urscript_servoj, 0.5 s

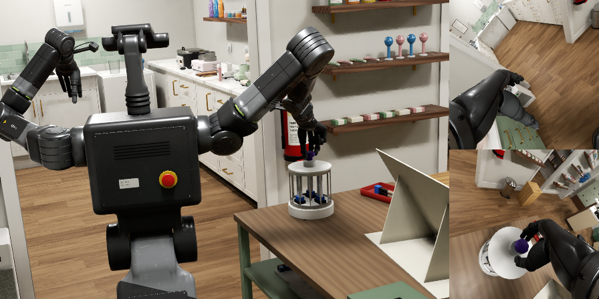R joints 26 139 -52 132 72 -32 75, 256 -525 1094, 0 0 -100, 77 -64 0, 44, tips 15 17 124, 24 76 125, 6 76 125, -10 41 64, -22 40 57. L joints 96 39 -45 100 68 -115 46, 466 218 1311, 0 0 -100, -100 0 0, 96, tips 15 12 123, 21 -106 124, 4 -106 125, -13 -107 122, -28 -104 102. Torso joints 363. Base. Camera -1632 -53 1625, 96 -10 -25, -12 -99 -7
servoj([0.4592, 2.4198, -0.9028, 2.2984, 1.2538, -0.5647, 1.3031]) # right
rq_move(138) # right
set_thumb([0.015, 0.017, 0.124]) # right
set_index([0.024, 0.076, 0.125]) # right
set_middle([0.006, 0.076, 0.125]) # right
set_ring([-0.010, 0.041, 0.064]) # right
set_little([-0.022, 0.040, 0.057]) # right
servoj([1.6680, 0.6819, -0.7849, 1.7387, 1.1814, -2.0144, 0.7980]) # left
rq_move(0) # left
set_thumb([0.015, 0.012, 0.123]) # left
set_index([0.021, -0.106, 0.124]) # left
set_middle([0.004, -0.106, 0.125]) # left
set_ring([-0.013, -0.107, 0.122]) # left
set_little([-0.028, -0.104, 0.102]) # left
set_torso([0.363])
set_base([0.000, 0.000, 0.0000])

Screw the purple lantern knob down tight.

servoj([0.7181, 2.3379, -1.0668, 2.1625, 1.8605, -0.4836, 0.1510]) # right
set_ring([-0.010, 0.040, 0.066]) # right
set_little([-0.022, 0.040, 0.059]) # right
servoj([1.6707, 0.6805, -0.7852, 1.7372, 1.1811, -2.0158, 0.7978]) # left
set_torso([0.362])
set_base([0.000, 0.000, -0.0003])
